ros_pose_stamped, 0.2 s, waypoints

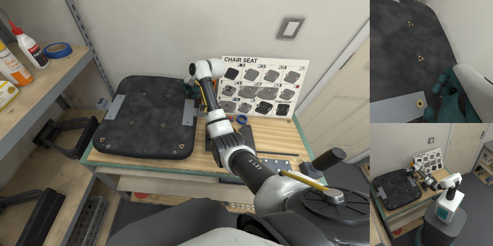R 633 -266 143, 0 0 -100, 92 39 0, 15, tips 17 26 106, 17 68 108, 6 44 74, -10 40 66, -21 39 60. Base. Head -20 50. Camera 74 -30 677, 59 -22 -78, -34 -94 0
pose: {position: {x: 0.6327, y: -0.2659, z: 0.1434}, orientation: {x: -0.554, y: -0.833, z: 0.000, w: 0.000}}
gripper: {position: 0.0151}
thumb: {thumb_x: 0.0170, thumb_y: 0.0258, thumb_z: 0.1064}
index: {index_x: 0.0172, index_y: 0.0681, index_z: 0.1081}
middle: {middle_x: 0.0063, middle_y: 0.0438, middle_z: 0.0744}
ring: {ring_x: -0.0101, ring_y: 0.0403, ring_z: 0.0660}
little: {little_x: -0.0215, little_y: 0.0390, little_z: 0.0598}
base: {forward: 0.0000, left: 0.0000, turn_left: 0.000}
head: {pan: -0.348, tilt: 0.873}

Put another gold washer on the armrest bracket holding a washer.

pose: {position: {x: 0.6071, y: -0.2779, z: 0.1634}, orientation: {x: -0.603, y: -0.798, z: 0.000, w: 0.001}}
gripper: {position: 0.0153}
thumb: {thumb_x: 0.0170, thumb_y: 0.0256, thumb_z: 0.1064}
index: {index_x: 0.0166, index_y: 0.0682, index_z: 0.1072}
middle: {middle_x: 0.0063, middle_y: 0.0438, middle_z: 0.0745}
ring: {ring_x: -0.0101, ring_y: 0.0404, ring_z: 0.0660}
little: {little_x: -0.0214, little_y: 0.0391, little_z: 0.0592}
base: {forward: 0.0002, left: 0.0003, turn_left: 0.000}
